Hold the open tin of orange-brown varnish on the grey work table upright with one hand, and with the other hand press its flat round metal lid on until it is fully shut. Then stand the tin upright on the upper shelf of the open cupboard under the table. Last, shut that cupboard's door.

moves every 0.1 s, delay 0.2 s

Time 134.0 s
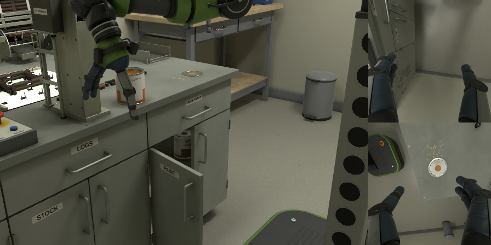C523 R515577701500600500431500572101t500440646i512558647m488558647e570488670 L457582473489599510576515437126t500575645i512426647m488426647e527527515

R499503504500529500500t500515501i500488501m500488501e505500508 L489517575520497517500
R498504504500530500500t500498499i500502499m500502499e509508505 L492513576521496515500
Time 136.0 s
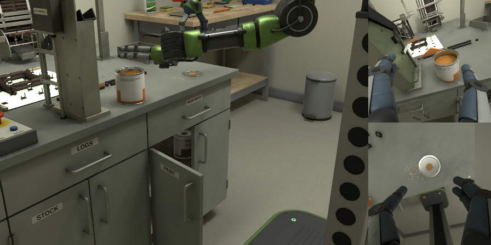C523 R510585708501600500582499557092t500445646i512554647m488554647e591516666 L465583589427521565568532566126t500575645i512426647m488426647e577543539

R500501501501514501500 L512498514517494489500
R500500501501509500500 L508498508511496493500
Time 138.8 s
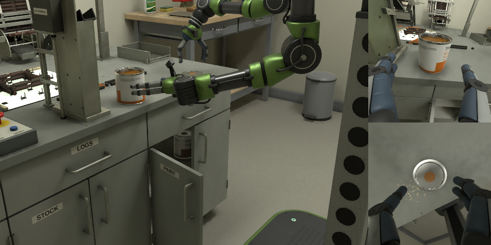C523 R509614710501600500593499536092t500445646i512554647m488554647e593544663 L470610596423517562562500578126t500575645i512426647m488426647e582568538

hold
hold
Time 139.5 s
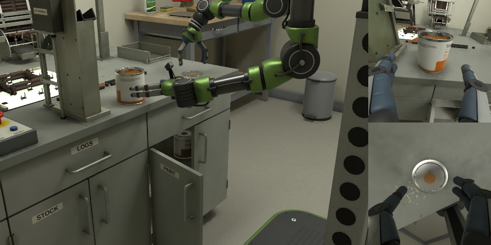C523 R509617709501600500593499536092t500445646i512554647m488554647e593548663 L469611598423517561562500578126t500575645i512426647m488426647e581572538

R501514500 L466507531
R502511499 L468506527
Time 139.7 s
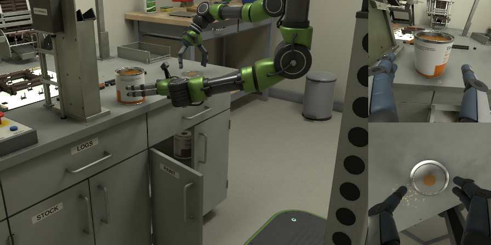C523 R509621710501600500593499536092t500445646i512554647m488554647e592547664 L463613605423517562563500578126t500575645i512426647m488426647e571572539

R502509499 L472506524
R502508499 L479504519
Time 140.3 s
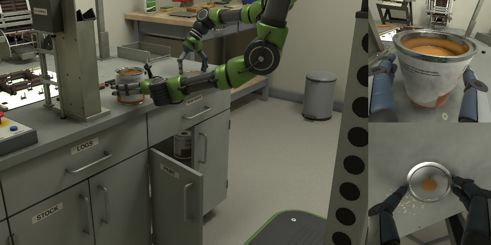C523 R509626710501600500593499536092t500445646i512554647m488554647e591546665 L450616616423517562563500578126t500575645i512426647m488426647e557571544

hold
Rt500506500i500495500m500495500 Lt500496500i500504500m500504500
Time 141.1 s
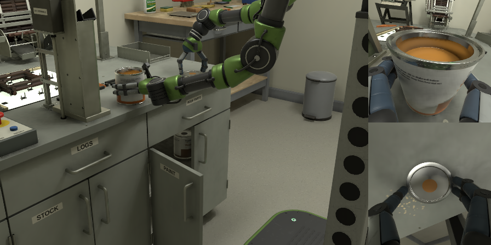C523 R509626710500600500593499536087t500448646i512551647m488552647e591546665 L449616617423517562563500578106t500563645i512440647m488440647e555570545

Rt500509500i500491500m500491500 Lt500472502i500512502m500513502
Rt500509500 Lt500458499i500523501m500524501
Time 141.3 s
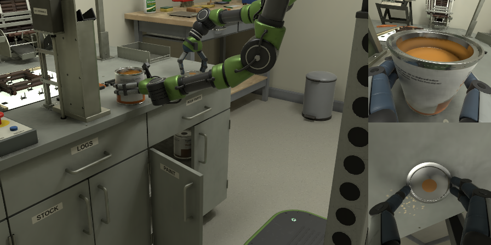C523 R509626710501600501593499536080t500452646i512549647m488549647e591545665 L448616617423517562563500578105t500568646i512446647m488445647e555570545

Rt500510499i500490500m500490500 Lt500461497i500529499m500530499
Rt500512499i500489500 Lt500463497i500533498m500534498
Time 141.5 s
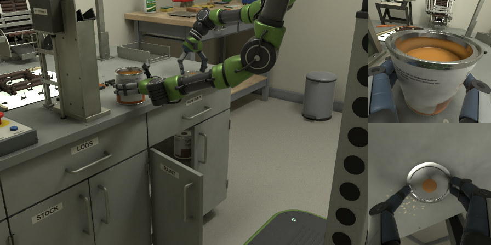C523 R509626710501600500593499536080t500452646i512549647m488549647e591545665 L449616617423517562563500578098t500559647i512444648m488443647e555570545

Ri500488500m500489500
Rt500514500m500488500
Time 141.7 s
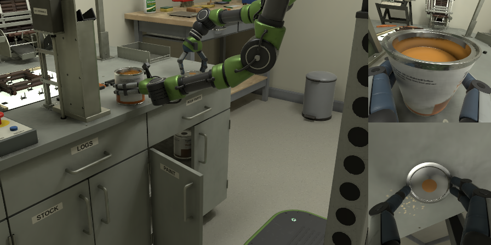C523 R509626710501600500593499536080t500452645i512549647m488549646e591545665 L449616617423517562563500578096t500557646i512444647m488443647e555570545

Ri500487500m500487500
Rt500515499i500486500
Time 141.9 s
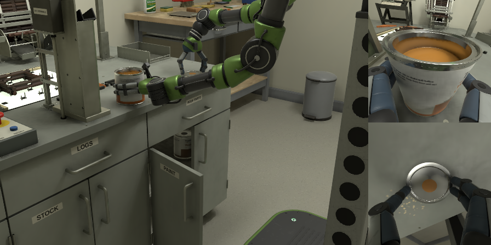C523 R509626710501600501593499536080t500452645i512549647m488549646e591545665 L448616617423517562563500578096t500557646i512445647m488444647e555570545

Rt500516499i500485500m500486500
Rt500517499m500485500
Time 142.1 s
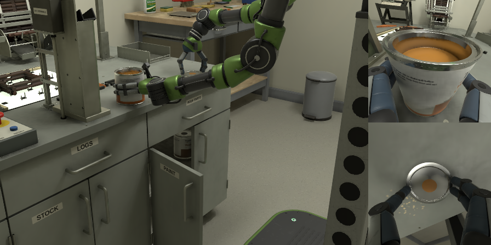C523 R509626710501600500593499536080t500452645i512549647m488549647e591545665 L448616617423517562563500578096t500557646i512445647m488444647e555570545

R501498498t500518498i500484499m500484499 L502496501
R501492497500501500500t500519498i500483499m500483499 L504490504
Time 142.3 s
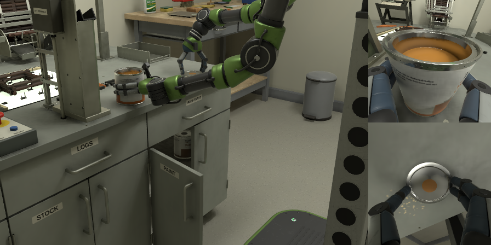C523 R509626710501600500593499536080t500452645i512549647m488549647e591545665 L448616617423517562563500578096t500557646i512445647m488444647e555570545

R497480492t500520498i500482499 L509485510
R492464485t500521498i500481499m500482499 L514482518
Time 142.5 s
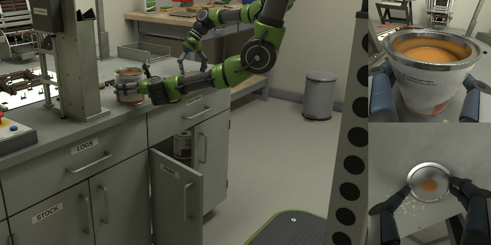C523 R509626710501600500593499536080t500452645i512549647m488549647e591545665 L449616617423517562563500578096t500557646i512445647m488443647e555570545

R489453477t500522498m500481499 L521485525500500500500
R486446472t500523498i500480499 L524489530
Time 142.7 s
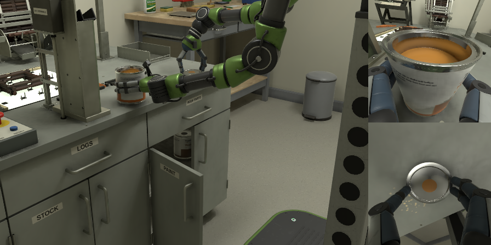C523 R508623708501600500593499536079t500452645i512549647m488549647e592547664 L450614619423517562563500578096t500557646i512445647m488444647e557571544

R485445470t500524497i500479499m500480499 L526494531
R482445468 L524498530
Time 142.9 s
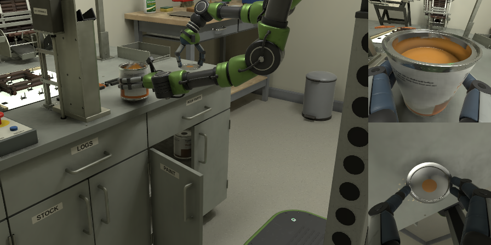C523 R506615705501600501594499535079t500452645i512549647m488549647e592549661 L453612623423517562563500578096t500557646i512445647m488444647e559571544

R480450465t500526496i500478498m500478498 L520502525
R477456461 L515506519
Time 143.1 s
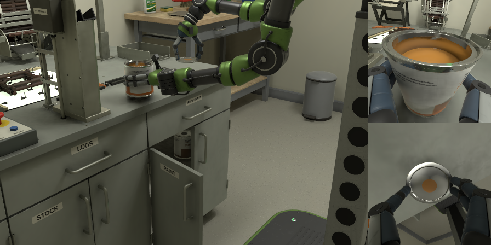C523 R503605700501600501594499535079t500452645i512549647m488549647e592550658 L457611629423517562563500578096t500557646i512445647m488444647e561571544

R474465456t500528496i500476498m500477498 L511509512
R471475452 L508510507
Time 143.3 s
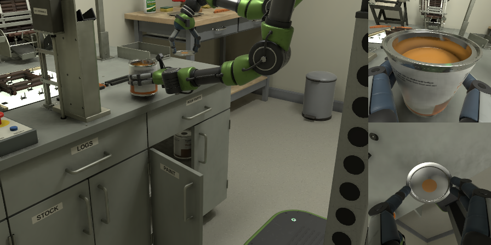C523 R499597694501600501594499535079t500452645i512549647m488549647e591550656 L460612633423517562563500578096t500557646i512445647m488444647e563571545

R470485449t500530495i500475497m500475497 L505508504
R470493448 L503504502
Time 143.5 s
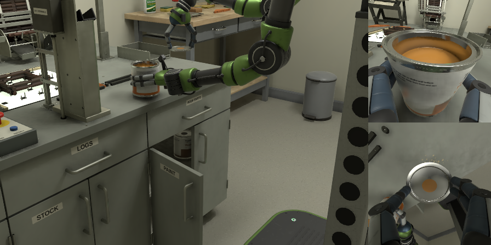C523 R495592686501600501594499535079t500452645i512549647m488549647e588549654 L462614635423517562563500578096t500557646i512445647m488444647e563571545

R470498447t500531494i500473497m500474497
R469499448t500532494m500473497
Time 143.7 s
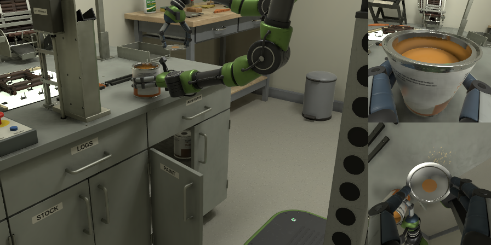C523 R489589678501600501594499535079t500453645i512549647m488549647e585548651 L462616636423517562563500578096t500557646i512445647m488444647e562571546

R469501448t500533494i500472497m500472497
R469500448
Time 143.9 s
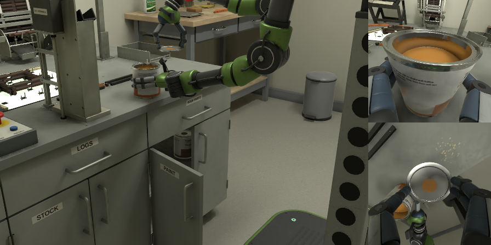C523 R484589669501600501594499535079t500453645i512549647m488549647e582546647 L462616636423517562563501578096t500557646i512445647m488444647e562571546

R470501448t500535493i500470496m500471496
R470500448
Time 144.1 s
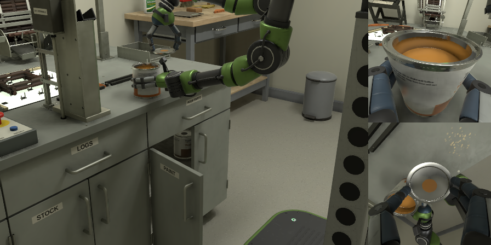C523 R478589660501600501594498535079t500453645i512549647m488549647e578544644 L462616636423517562563500578096t500557646i512445647m488444647e562571546

R471502450t500537492i500469496m500470496
R473503453
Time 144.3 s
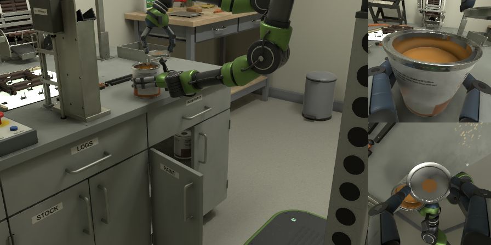C523 R473590651502600501594498535079t500453645i512549647m488549647e575541640 L462616636423517562563500578096t500557646i512445647m488444647e562571546

R479507464
R488512477
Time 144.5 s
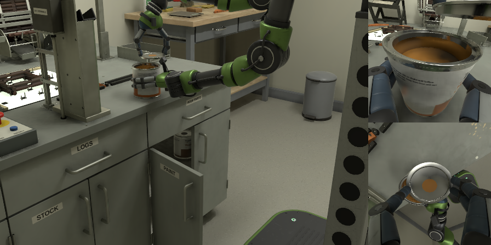C523 R468590643501600501594498535079t500453645i512549647m488549647e571537637 L462616636423517562563500578096t500557646i512445647m488444647e562571546

R496512490
R500508497
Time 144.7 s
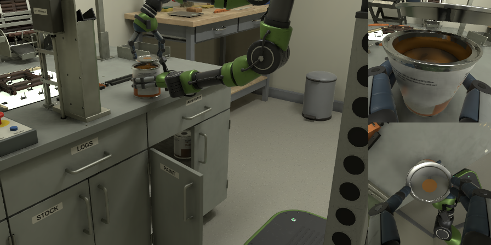C523 R464592637502600501594498535079t500453645i512549647m488549647e567533633 L462616636423517562563500578096t500557646i512445647m488444647e562571546

hold
hold
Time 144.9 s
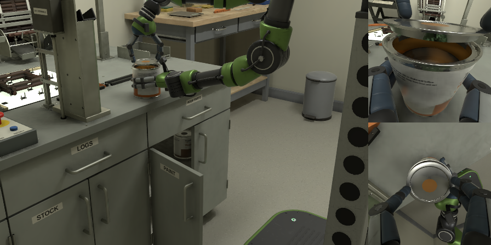C523 R463594635501600501594498535079t500453645i512549647m488549647e565531632 L462616636423517562563500578096t500557646i512445647m488444647e562571546

hold
hold
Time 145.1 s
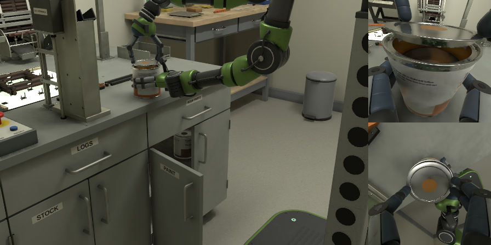C523 R463595635501600501594499535079t500453645i512549647m488549647e565531632 L462616636423517562563500578096t500557646i512445647m488444647e562571546

hold
R503498500
hold
R503498500
hold
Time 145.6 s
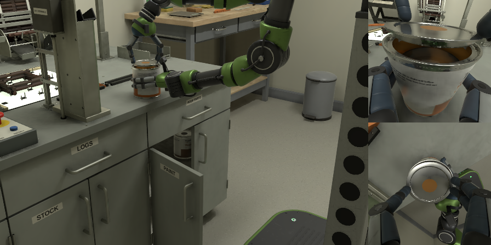C523 R463595635501600500594499535079t500453645i512549647m488549647e565531632 L462616636423517562563500578096t500557646i512445647m488444647e562571546

hold
R503502500
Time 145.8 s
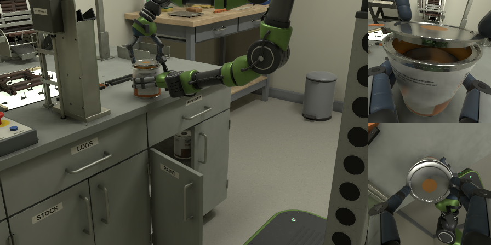C523 R463595635501600500594499535079t500453645i512549647m488549647e566531632 L462616636423517562563500578096t500557646i512445647m488444647e562571546

R503505499
R503508499
R502508499
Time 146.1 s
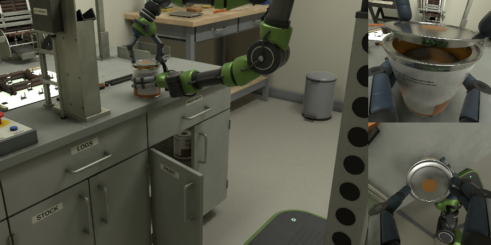C523 R463595635501600501594499535079t500453645i512549647m488549647e566532632 L462616636423517562563500578096t500557646i512445647m488444647e562571546

R502508500
R503511500
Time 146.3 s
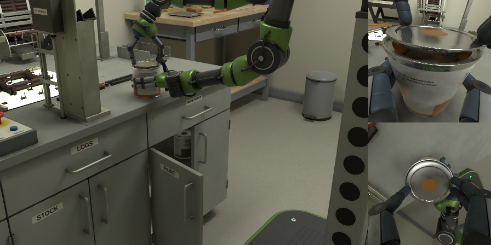C523 R464596635501600501594499535078t500453645i512549647m488548647e566532632 L462616636423517562563500578096t500557646i512445647m488444647e562571546

R503514500t500535493i500470496
R503517500
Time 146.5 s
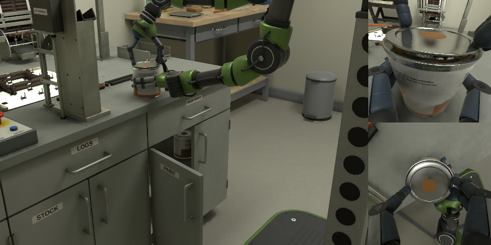C523 R463596635501600501594499535079t500453645i512549647m488549647e565531632 L462616636423517562563501578096t500557646i512445647m488444647e562571546

hold
Rt500533494i500470497m500470497
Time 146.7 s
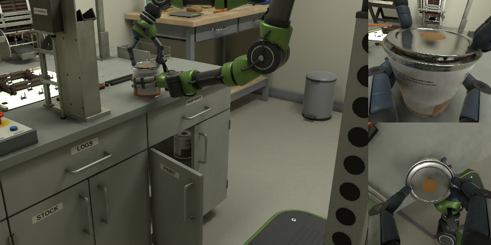C523 R463597635500600501594499535079t500454645i512550647m488550646e565530632 L462616636423517562563501578096t500557646i512445647m488444647e561571546

hold
Rt500531494i500470497m500471497
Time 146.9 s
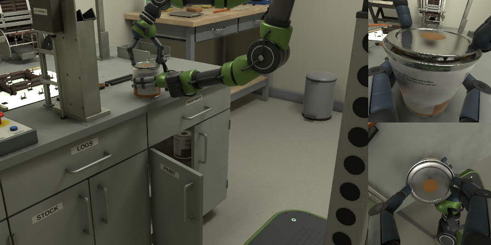C523 R463597635500600501594499535079t500454645i512551646m488550646e564529632 L462616636423517562563501578096t500557646i512445647m488443647e561571546

Ri500471497
hold
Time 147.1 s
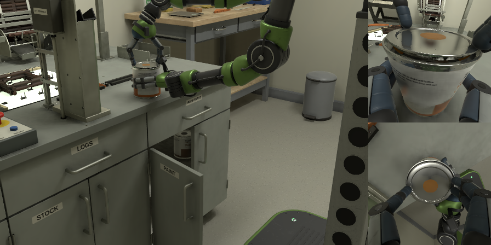C523 R463597635500600501594499535079t500454645i512551646m488551646e564529632 L462616636423517562563501578096t500557646i512445647m488443647e561571546

Rt500530495
Rt500529495i500471498m500471498
R505513500t500526496i500474498m500474498
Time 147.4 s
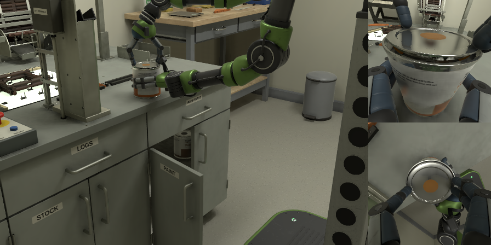C523 R463597635500600501594499535079t500455645i512551646m488551646e564529632 L462616636423517562563501578096t500557646i512445647m488444647e561571546

R505509500t500513500i500484500m500485500
R505505500t500497501i500497501m500497501
R505501500t500492501i500501501m500501501
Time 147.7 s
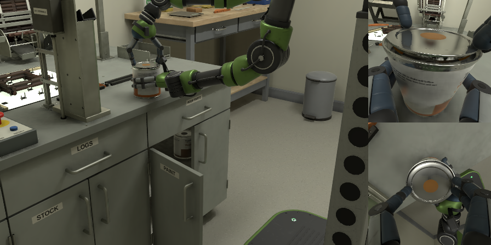C523 R463597635501600501594499535079t500455645i512551646m488551646e564529632 L462616636423517562563501578096t500557646i512445647m488444647e561571546

R504499500t500491501m500502501
Rt500491500i500503500m500503500
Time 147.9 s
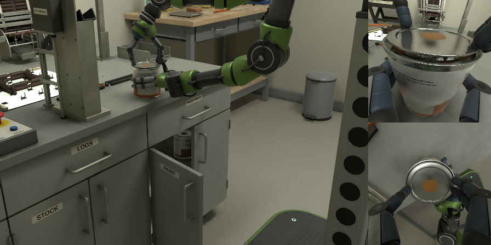C523 R463597635501600501594499535080t500453645i512550646m488550646e565530632 L462616636423517562563500578096t500557646i512445647m488444647e561571546

Rt500493500i500503500m500503500
Rt500495500m500503500
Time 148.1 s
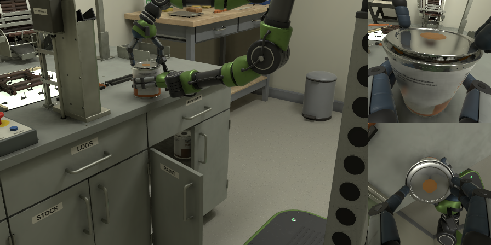C523 R463597635501600501594499535085t500448646i512551647m488551647e565531632 L462616636423517562563500578096t500557646i512445647m488444647e562571546

Rt500497500
Rt500504500i500497500m500497500
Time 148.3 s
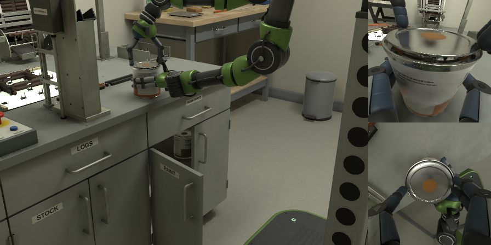C523 R464597635501600501594499535092t500444646i512553647m488553647e565531632 L462616636423517562563500578096t500557646i512445647m488444647e562571546

Rt500508500i500495500m500494500
Ri500496500
Rt500507500i500496500m500495500
Rt500508500i500494500m500494500
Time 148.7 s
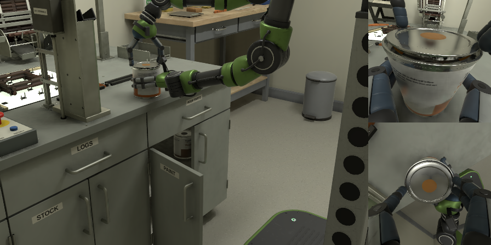C523 R464597635501600501594499535089t500445646i512551647m488552647e566531632 L462616636423517562563500578096t500557646i512445647m488444647e562571546

Rt500509500i500493500m500493500
Rt500506500i500494500m500494500
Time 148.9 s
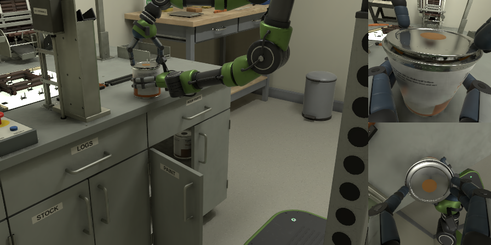C523 R464597635501600501594499535083t500449645i512550647m488549647e566531632 L462616636423517562563500578096t500557646i512445647m488444647e562571546

Rt500504500i500495500m500495500
R502498500t500503500i500496500m500496500
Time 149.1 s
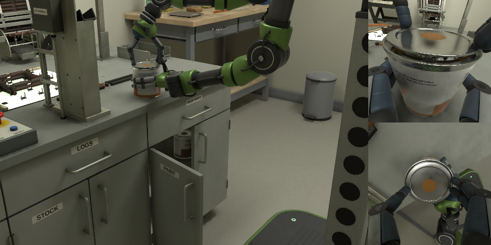C523 R464597635501600501594499535080t500452645i512549647m488548647e566532632 L462616636423517562563500578096t500557646i512445647m488444647e562571546

R502495500t500502500
R502491500i500497500
R501486500t500502500m500497500
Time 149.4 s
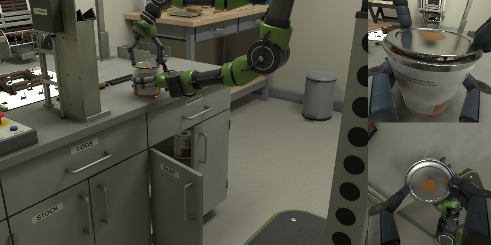C523 R464597635501600501594499535080t500451645i512549647m488548647e566532632 L462616636423517562563500578096t500557646i512445647m488444647e562571546

R502488500t500504500i500496500m500496500
Rt500504500i500496500m500496500
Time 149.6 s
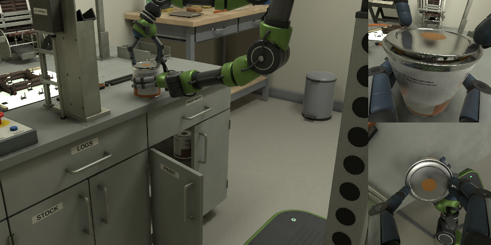C523 R464595635501600500594499535076t500453645i512547647m488546647e566532632 L462616636423517562563500578096t500557646i512445647m488444647e562571546

Rt500502500i500499500m500499500
Ri500499500
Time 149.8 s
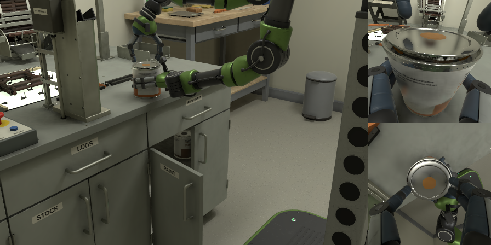C523 R464593635501600500593499535073t500454645i512545647m488544647e566532632 L462616636423517562563500578096t500557646i512445647m488444647e562571546

Rt500499500
hold
R504494503
R509484508500499501500
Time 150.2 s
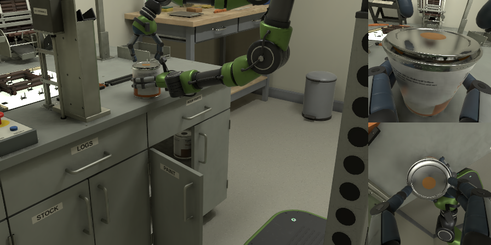C523 R464593635501600500594499535071t500456645i512544647m488543647e566532632 L462616636423517562563500578096t500557646i512445647m488444647e562571546

R520480516503497504500
R534483523508493508500
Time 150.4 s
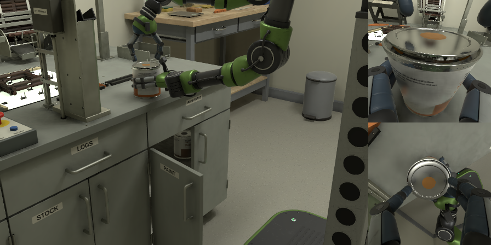C523 R464592635501600501593499536071t500455645i512544647m488543647e566532632 L462616636423517562563500578096t500557646i512445647m488444647e562571546

R547491528512489512500 L503495499
R555497531515486515500 L506486497
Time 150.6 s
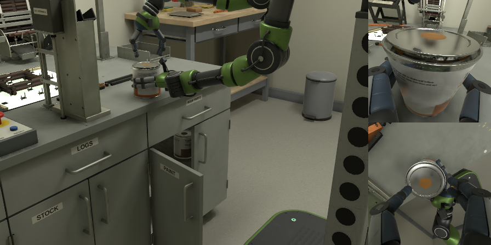C523 R467589638498600502593501537071t500455645i512544647m488544647e569536633 L462616636423517562563500578096t500557646i512445647m488444647e562571546

R558501532517485517500 L516479494
R561502530518485518500 L531476492
